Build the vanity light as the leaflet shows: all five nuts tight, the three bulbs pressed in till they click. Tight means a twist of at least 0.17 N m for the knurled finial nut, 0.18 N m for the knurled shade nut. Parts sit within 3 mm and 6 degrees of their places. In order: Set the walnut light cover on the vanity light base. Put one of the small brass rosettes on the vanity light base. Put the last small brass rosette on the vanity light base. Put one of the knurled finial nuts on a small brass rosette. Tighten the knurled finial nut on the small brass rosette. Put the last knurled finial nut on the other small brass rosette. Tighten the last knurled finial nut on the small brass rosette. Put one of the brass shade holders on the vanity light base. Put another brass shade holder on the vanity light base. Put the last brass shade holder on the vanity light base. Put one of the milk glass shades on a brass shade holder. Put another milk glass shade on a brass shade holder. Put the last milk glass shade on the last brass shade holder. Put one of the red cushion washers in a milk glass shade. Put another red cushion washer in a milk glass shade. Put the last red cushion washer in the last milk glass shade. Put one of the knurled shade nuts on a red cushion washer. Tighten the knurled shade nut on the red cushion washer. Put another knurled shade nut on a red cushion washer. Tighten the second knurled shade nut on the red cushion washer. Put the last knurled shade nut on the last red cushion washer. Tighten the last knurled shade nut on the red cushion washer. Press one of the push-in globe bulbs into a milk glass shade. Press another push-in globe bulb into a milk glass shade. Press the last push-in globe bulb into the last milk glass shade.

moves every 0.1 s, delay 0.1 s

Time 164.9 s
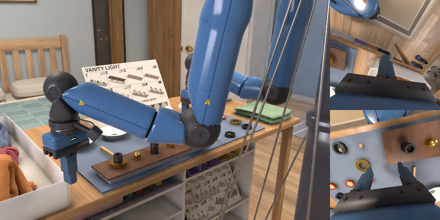C518 R529609550500600499423499436070e591567503 L441602419500600500439500421000e518566416

R534514535
R526523526
R518532518
R509530509
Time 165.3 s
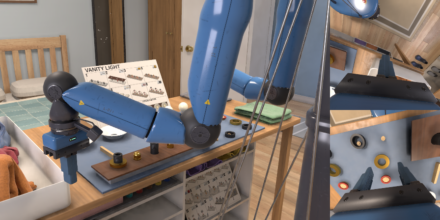C518 R542615563500600499423500436070e593567503 L441602419500600500439500421000e518566416

R503522503
R501514501
hold
R500506500
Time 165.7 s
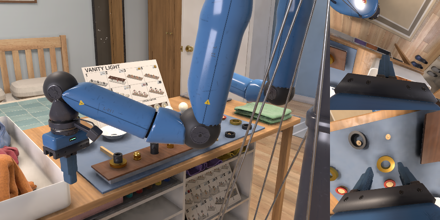C518 R543621565501600500423500436070e593567503 L441602419500600500439500421000e518566416

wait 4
R500515498
R500524497
R500524498
R500520499
